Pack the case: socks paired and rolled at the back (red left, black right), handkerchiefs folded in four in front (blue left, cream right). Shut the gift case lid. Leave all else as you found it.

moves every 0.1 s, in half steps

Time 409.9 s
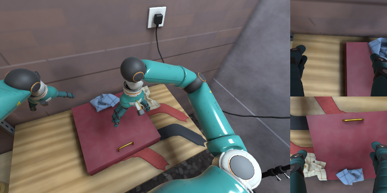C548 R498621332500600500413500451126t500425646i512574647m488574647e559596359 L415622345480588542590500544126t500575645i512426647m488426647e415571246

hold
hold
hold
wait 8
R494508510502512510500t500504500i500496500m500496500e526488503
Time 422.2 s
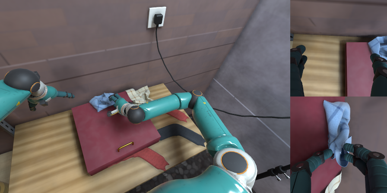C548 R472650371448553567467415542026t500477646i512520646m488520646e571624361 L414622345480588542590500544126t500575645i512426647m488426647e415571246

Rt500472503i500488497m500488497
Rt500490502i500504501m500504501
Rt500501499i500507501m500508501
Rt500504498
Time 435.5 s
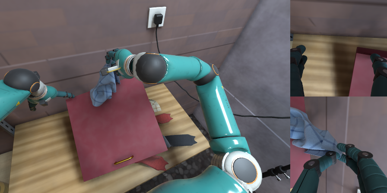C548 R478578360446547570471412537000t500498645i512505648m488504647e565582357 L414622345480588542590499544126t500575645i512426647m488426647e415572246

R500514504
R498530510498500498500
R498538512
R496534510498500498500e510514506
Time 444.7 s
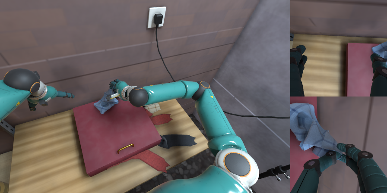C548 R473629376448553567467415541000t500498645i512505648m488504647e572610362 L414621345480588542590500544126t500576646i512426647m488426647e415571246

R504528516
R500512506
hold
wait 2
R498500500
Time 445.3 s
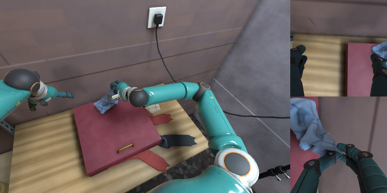C548 R473631378448553567468415541000t500498645i512505648m488504647e574612362 L414622345480588542590500544126t500576646i512426647m488426647e415571246

R494500496 B500498499
R488500494 B499495499
R484500494498498500500 B499492498
R478500490 B500490497
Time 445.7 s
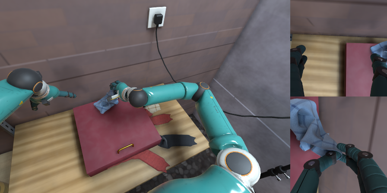C548 R473631377448553567467415542000t500498645i512505648m488504647e573612362 L416622346480588542590500544126t500576646i512426647m488426647e417571247

R472500485500498500500 B500488497
R470500485 B499487497
R468500483 B499486496
R466500483500498500500 B499485496
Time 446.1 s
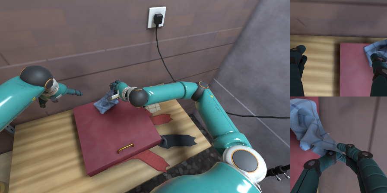C548 R473631378448553567467415542000t500498645i512505648m488504647e573613364 L422622349480588542590500543126t500576646i512426647m488426647e422571251

R464500483e466494493 B499485496
R466500485500498500500 B499486496
R468498483 B499487496
R472502485500498500500 B499488497
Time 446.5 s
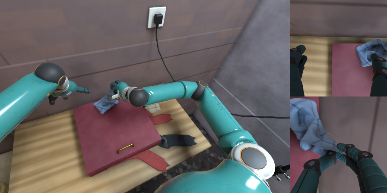C548 R473631378448553567467415542000t500498645i512505648m488504646e572612364 L430622354481588542591500542126t500576646i512426647m488426647e428571255

R476500489 B500489498
R482500492 B500492498
R486500494 B500495498
R492500496 B499497499
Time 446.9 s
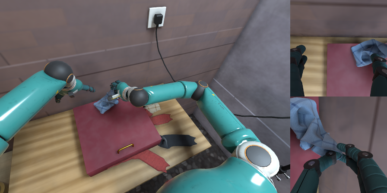C548 R473631378448553567467415542000t500498645i512505648m488504646e572612365 L434622356481588543591500541126t500576646i512426647m488426647e432571258

hold
hold
R500500500
hold
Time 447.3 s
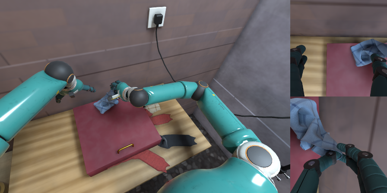C548 R473631378448553567467415542000t500498645i512504648m488504646e573612365 L434622356481588543591500541126t500576646i512426647m488426647e432571258

hold
hold
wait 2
Le490518502
Le484532504
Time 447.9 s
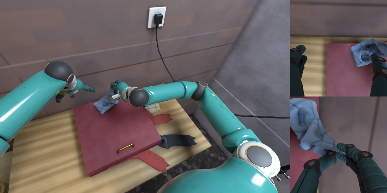C548 R473631378448553567467415542000t500498645i512504648m488504646e573612365 L434622356481588543591500541126t500576646i512426647m488426647e431572258

Le484532506
Le488530506
Le488532506
Le490534508
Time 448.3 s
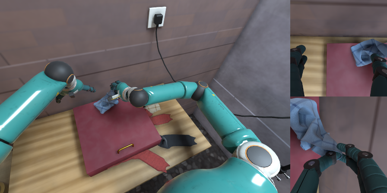C548 R473632378448553567467415542000t500498645i512504648m488504646e573613365 L434622356481589542591500541126t500576646i512426647m488426647e428579259

Le492530508
Le492532508
Le494532510
hold
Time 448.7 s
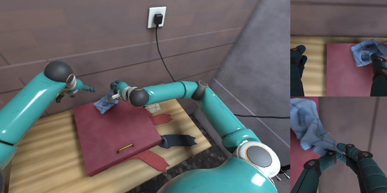C548 R473631378448553567467415542000t500498645i512504648m488504646e573613365 L434622356481588543591500541126t500576646i512426647m488426647e426586261

hold
hold
hold
hold
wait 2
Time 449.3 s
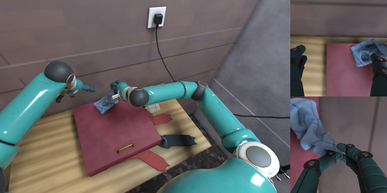C548 R473631378448553567467415542000t500498645i512504648m488504646e573613365 L434622356481588543591500541126t500576646i512426647m488426647e426587261

hold
hold
hold
hold
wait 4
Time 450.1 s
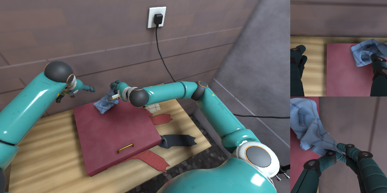C548 R473631378448553567467415542000t500498645i512504648m488504646e573613365 L434622356481588543591500541126t500576646i512426647m488426647e426587261

hold
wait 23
L502504498498500498500t500499500i500501500m500501500
L510522488490498494500t500490500i500509500m500509500
L520542478482496488500t500488500i500512500m500512500e504488502
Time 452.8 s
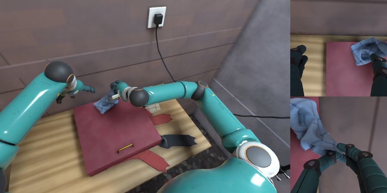C548 R473631378448553567467415542000t500498645i512504648m488504646e573613365 L435623355482589541591499541126t500575646i512427647m488427647e426587261

L521546476480496486500t500489500i500511500m500511500e510470500
L512528484486498490500t500492499i500511499m500511499e508474498
L504512492t500493500i500511500m500511500e504490500
Lt500494500i500511500m500511500
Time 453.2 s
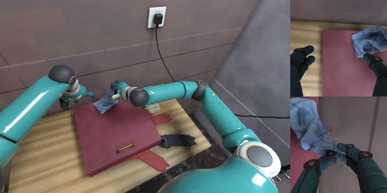C548 R473631378448553567467415542000t500498645i512504648m488504646e573612365 L439630351489595530590497544098t500559646i512444647m488444647e428582261

Lt500494500i500512500m500512500
Lt500493500i500512500m500512500
Lt500492500i500505500m500505500
Lt500492500i500505500m500505500
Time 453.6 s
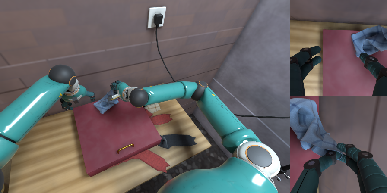C548 R473631378448553567467415542000t500498645i512504648m488504646e573612365 L439630351489595530590497544077t500551646i512457647m488457647e428583261

Lt500491500
Lt500501500
Lt500490499i500511499m500511499
Lt500497500i500501500m500501500
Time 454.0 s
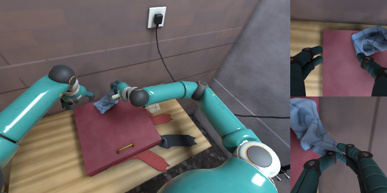C548 R473631378448553567467415542000t500498645i512504648m488504646e573612365 L438630351489595530590497544067t500545646i512461646m488461646e428583261

Lt500496499
hold
hold
hold
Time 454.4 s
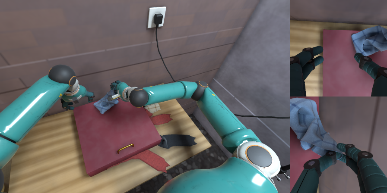C548 R473631378448553567467415542000t500498645i512504648m488504646e573612365 L438630351489595530590497544063t500541645i512461647m488461647e428583261

hold
hold
hold
hold
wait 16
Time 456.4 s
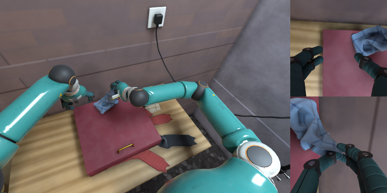C548 R473631378448553567467415542000t500498645i512504648m488504646e573612365 L438630351489595530590497544063t500541645i512461647m488461647e428583261

hold
hold
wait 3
L498498498500498500500
L494496494500496498500
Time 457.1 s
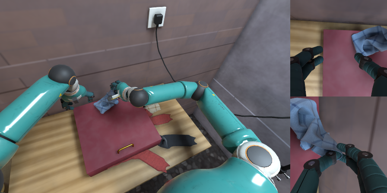C548 R473631378448553567467415542000t500498645i512504648m488504646e573612365 L438630351489595530590497544063t500541645i512461647m488461647e428583261

L490492490500494498500
L486488486502490498500e496488482
L482486480502488496500e495484476
L479484474502486494500e493484472
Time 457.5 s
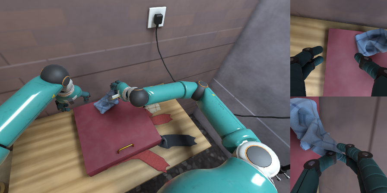C548 R473631378448553567467415542000t500498645i512504648m488504646e573613365 L435627347489595530586494551063t500541645i512461647m488461647e427580257

L475482469502482494500e493482468
L471480465502478492500e493482464
L471478459502476490500e491482458
L469480453502474486500e491484452
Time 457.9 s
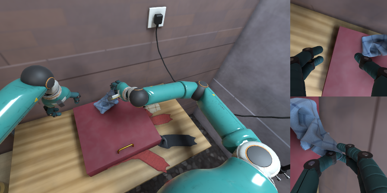C548 R473631378448553567467415542000t500498645i512504648m488504646e573612365 L429623339490595530575487565063t500541645i512461647m488461647e425577249

L469480449502470484500e491486446
L469484445502468482500e489492444
L471486443504466478500e489496438
L475492439505464472500e489502434
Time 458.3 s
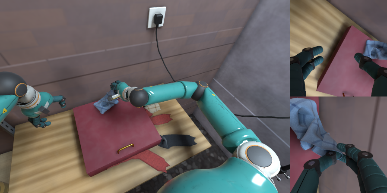C548 R473631378448553567467415542000t500498645i512504648m488504646e573612365 L422620327497595532554475580063t500541645i512461647m488461647e423575236

L481496440505464468500e490510432
L485500440505466466500e487518434
L489504442505466464500e487526436
L493510446503468464500e489534440
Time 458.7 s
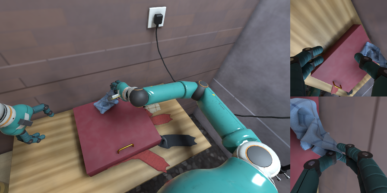C548 R473631378448553567467415542000t500498645i512504648m488504646e573612365 L420620314513592537523461589063t500541645i512461647m488461647e420579221

L497514454503474464500e489540446
L497516460503480468500e489546454
L493520466503484474500e489550462
L491522472502490480500e489554472
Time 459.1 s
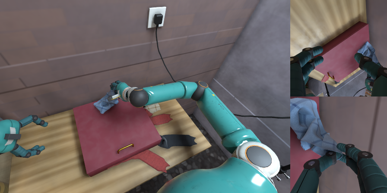C548 R473631378448553567467415542000t500498645i512504648m488504646e573613365 L419623306526587541502457590063t500541645i512461647m488461647e418589211

L488522482504498488500e488552482
L486528488502504494500e488552494
L486532492502508498500e490552502
L486532500502510502500e490552510
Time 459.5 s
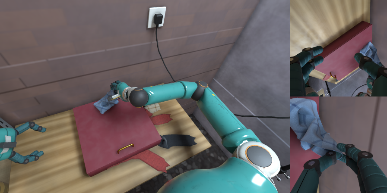C548 R473632378448553567467415542000t500498645i512504648m488504646e573612365 L416630303532585543501454589063t500541645i512461647m488461647e415600208

L490534506500512504500e490552518
L496530516502516506500e487546530
Re504498500 L502532520500518506500e489546536
L509528528500520508500e491540544
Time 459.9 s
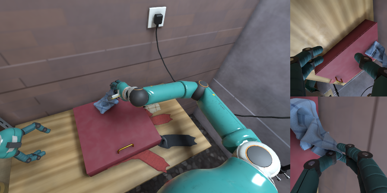C548 R473631378448553567467415542000t500498645i512504648m488504646e573612365 L416637307533586539514454588063t500541645i512461647m488461647e413611214

L515530532500522510500e493538548
L498502500500500500500
hold
hold
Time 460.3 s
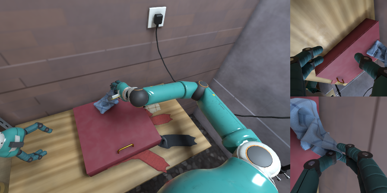C548 R473631377448553567467415542000t500498645i512504648m488504646e573612365 L416637307534586539515454588063t500541645i512461647m488461647e412613216

hold
hold
hold
hold
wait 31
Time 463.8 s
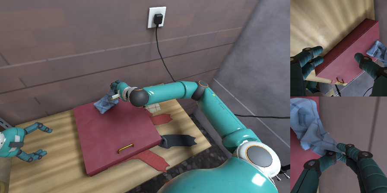C548 R473631378448553567467415542000t500498645i512504648m488504647e573612365 L416637307534586539515454588063t500541645i512461647m488461647e412613216

hold
hold
hold
hold
hold
